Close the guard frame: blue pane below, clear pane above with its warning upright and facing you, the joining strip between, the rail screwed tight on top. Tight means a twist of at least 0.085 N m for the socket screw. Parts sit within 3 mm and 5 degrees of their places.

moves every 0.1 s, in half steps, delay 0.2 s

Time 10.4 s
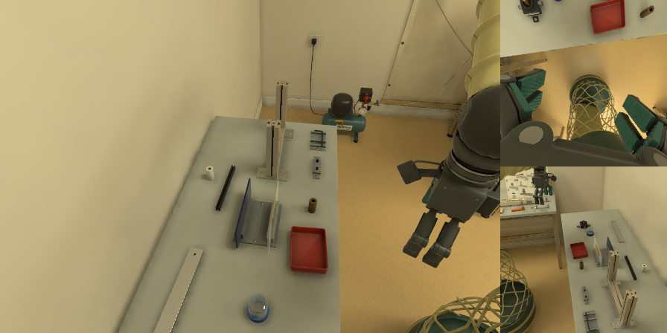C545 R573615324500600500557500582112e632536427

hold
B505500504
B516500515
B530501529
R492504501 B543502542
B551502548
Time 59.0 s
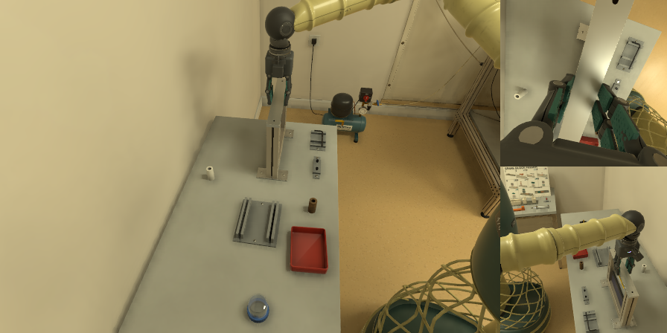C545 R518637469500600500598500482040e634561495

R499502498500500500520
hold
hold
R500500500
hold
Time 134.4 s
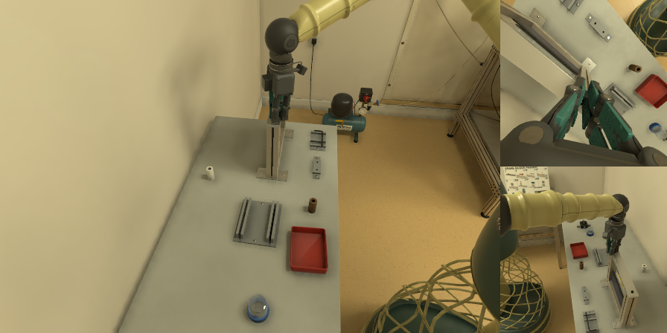C545 R517635440499600500515500401008e624542482

R493500487500606500500
R492500488500610500500
R488500491500612500500
R487500494500614500500
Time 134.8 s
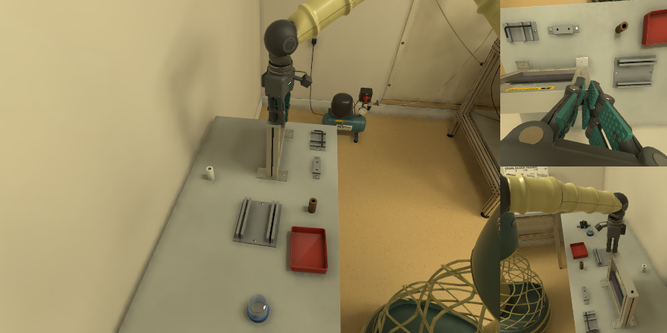C545 R516635437500600500441500419008e622533475

R485498495500616500500
R486498496502616499500
R485498499503614501500
R486498503503614501500
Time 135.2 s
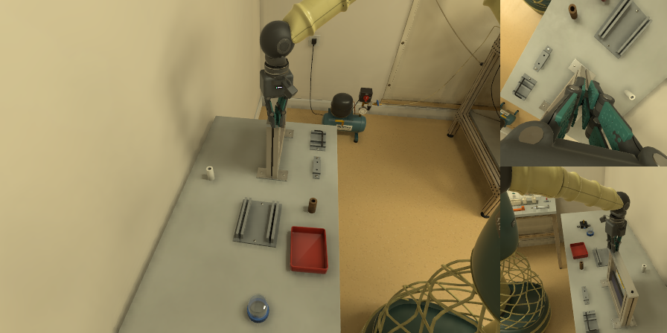C545 R513635436500600499400500491008e618524465

R487498505502602499500
R491496505502584499514
R495496504502552499511
R498496501503520501500
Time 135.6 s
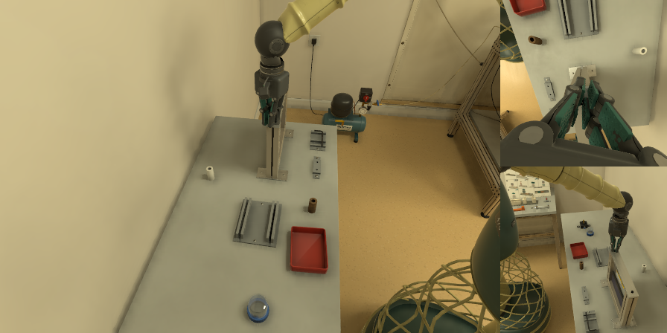C545 R511635437500600499423501564008e613516452

hold
R499500498500498500500
R501500497500474500500
R505502496500444500500
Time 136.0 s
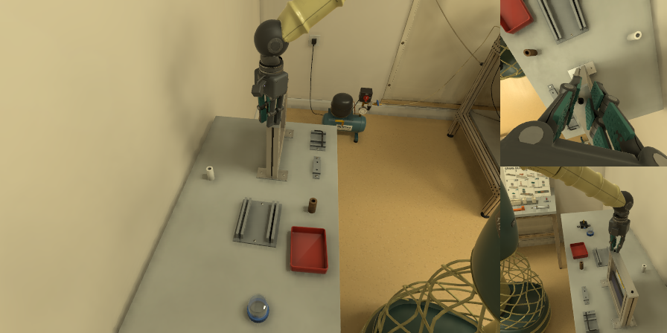C545 R510634437500600500434500575019e612513447

R511502496500416500500
R513500495500396500500
R513500495500388500500
R516500498500386500500
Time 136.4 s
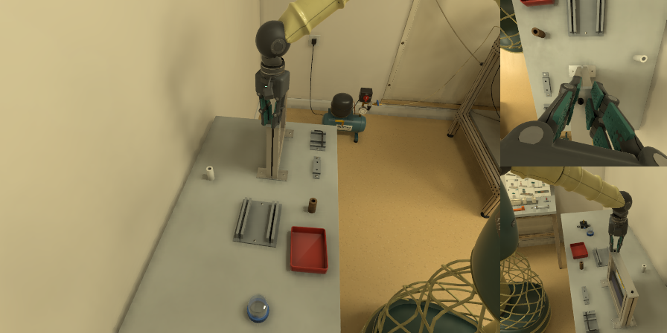C545 R512635436500600500407500538019e614517454

R516500503500386500500e522542556
R515502507500386500500
R511502507500388500500
R512502509500388500500
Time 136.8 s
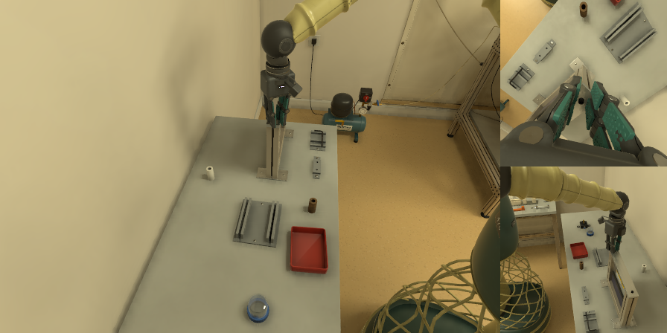C545 R515635436499600500411500455019e619526467

R508500510500392500500
R504500511500396500500
R500498513500396500500
R498498511501396497500
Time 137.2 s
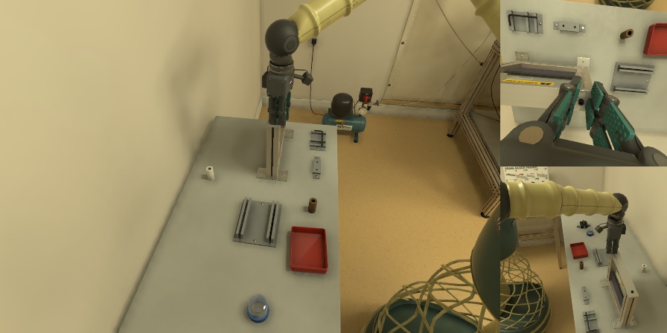C545 R517635438499600500472500404019e623536478

R496500512500396500500
R493500509500396500500
R493500509500398500500
R490498508500396500500
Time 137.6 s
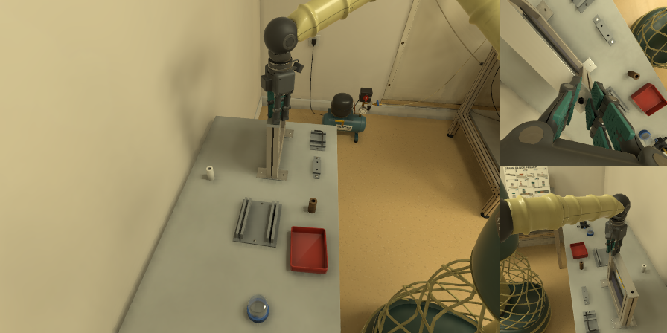C545 R516635441500600500547500412019e624544484

R489500506500396500500
R487500507500396500500
R486502503500396500500
R487500498500396500500
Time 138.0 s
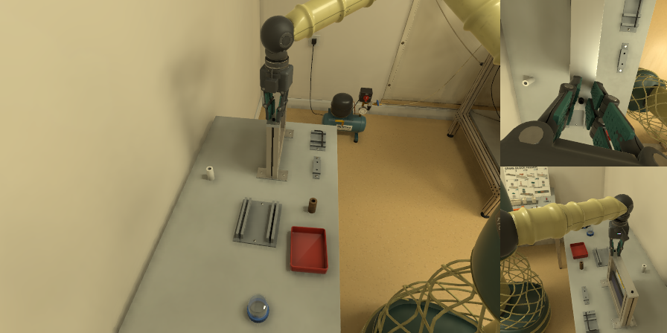C545 R514634443500600500595500469019e623551487

R487500494502396499500
R488500491502396499500
R490500489500396500500
R490500491500402500500
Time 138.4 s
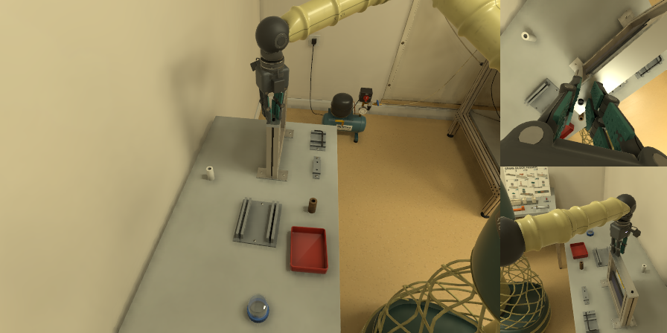C545 R511635443501600500589499545019e621557489

R493500492500412500500
R497500491500432500500
R498500494500466500500
R499498498500490500500
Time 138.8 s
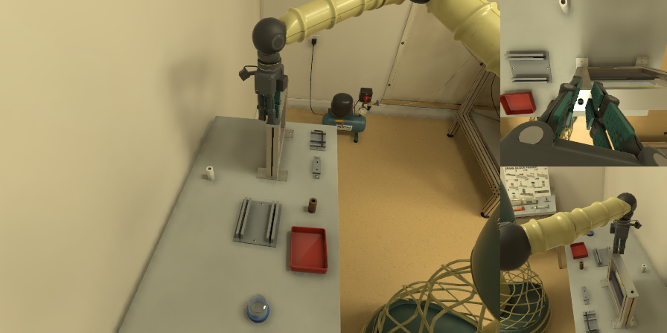C545 R510635441501600500541499591019e618561489

hold
hold
R499500498
R499500498500500500481
hold
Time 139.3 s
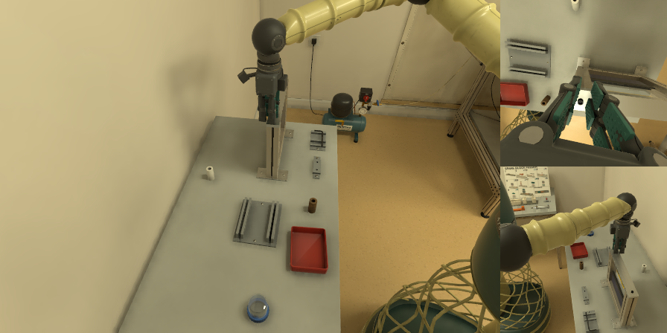C545 R509635441501600500532499595019e618562489

hold
hold
R500500500500506500500
R503500501500532500500
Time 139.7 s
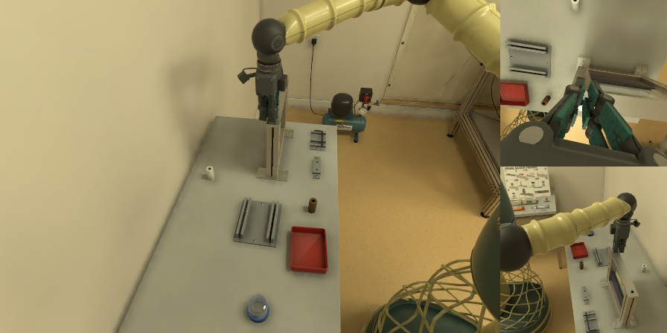C545 R509635441501600500532500595008e618562489

R503500503500562500500
R506498504500584500500
R508498506500598500500
R512498504500604500500
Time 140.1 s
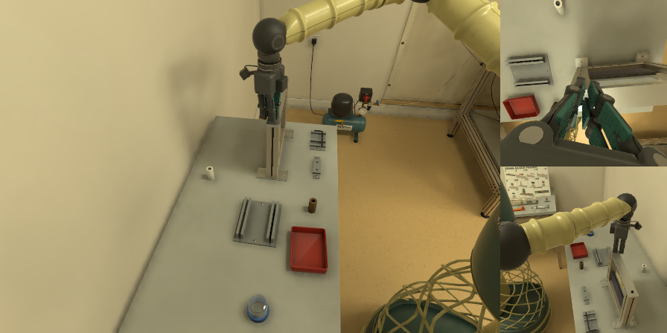C545 R510635442501600500560500580008e619561489

R513498502500606500500
R513498500500606500500
R512498498500606500500
R511498494500606500500
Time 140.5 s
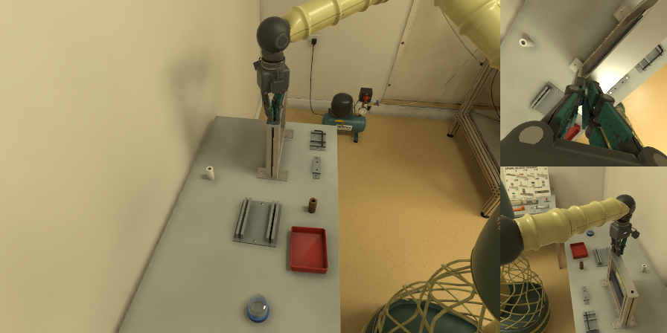C545 R512635443500600500599500516008e621556488

R512498492500606500500
R511498490500608500500
R509496488499606498500
R505496485499606498500
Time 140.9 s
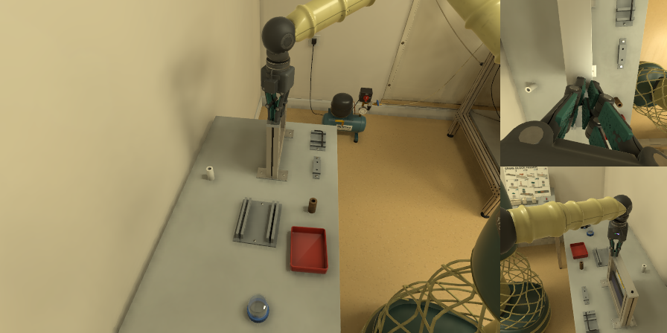C545 R515635443500600500581500441008e624550486

R503496484500606500500
R500496483501606502500
R497496484501604502500
R495498485499604503500
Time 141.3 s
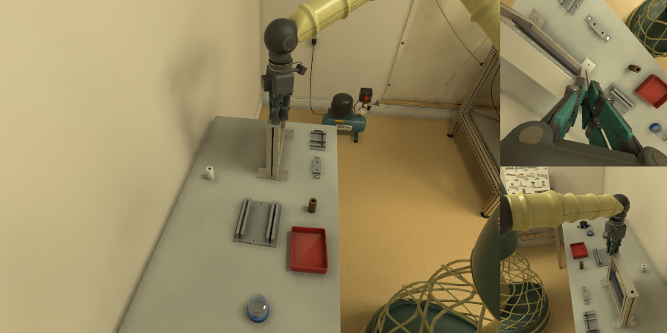C545 R517635440500600500515500401008e624542482

R491496486501606502500
R490496489501610502500
R488496489501612502500
R487496492501610502500
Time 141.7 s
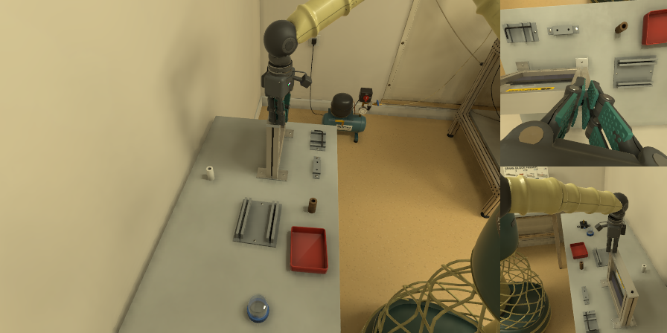C545 R516635437500600500441500420008e622534475

R486496496501612502500
R485496499503614501500
R485496501503608501500
R488496502503594501500
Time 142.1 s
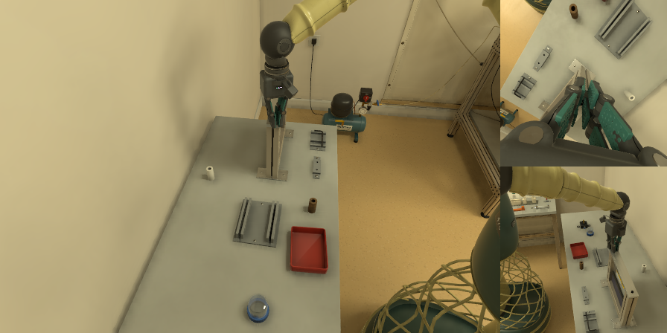C545 R513635436500600499401500489008e618525465

R491496503502568499500
R496496501502534499500
hold
hold
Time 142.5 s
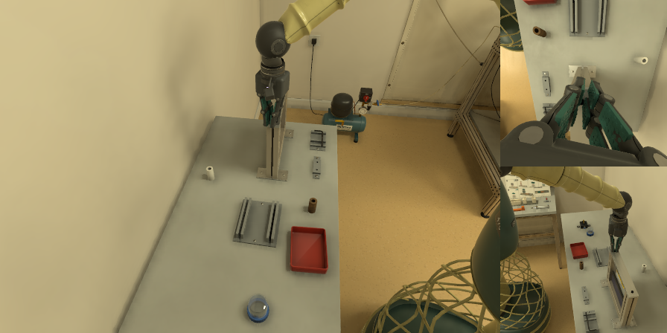C545 R511635436500600500412500547009e614517455

R500496500500500500515
hold
hold
hold
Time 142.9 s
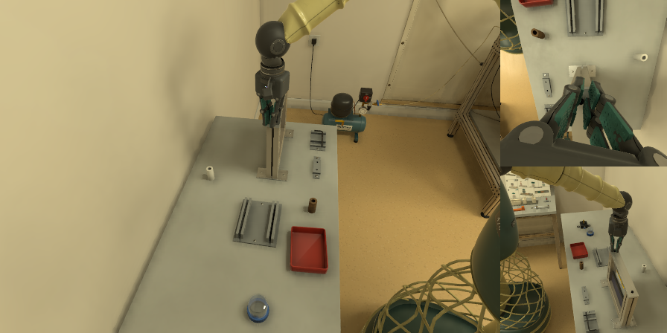C545 R511635436500600500412500548019e614517454

R499502498
hold
hold
hold
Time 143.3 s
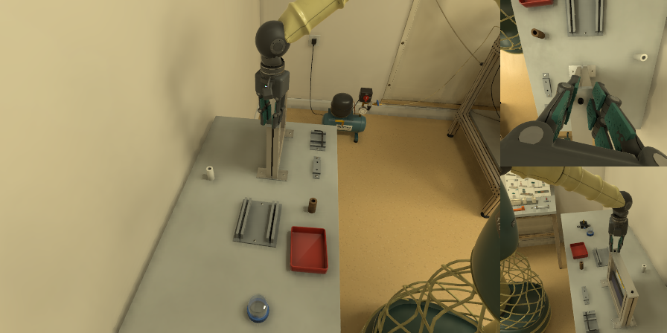C545 R511635436500600500412500548024e614517454

R504472499
R509446495500500500536
R526434484
R545440471
R564452458
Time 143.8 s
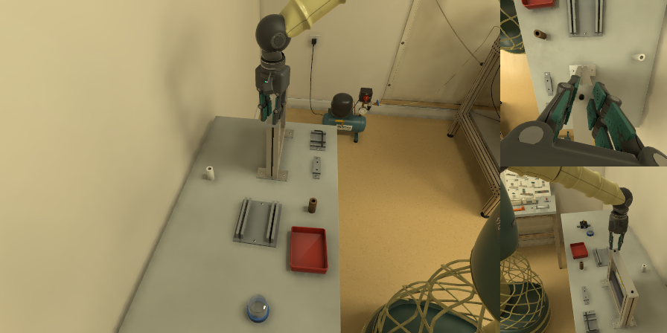C545 R512629436500600500412500548028e617514453

R572466451
R565476456
R546482469
R522490484
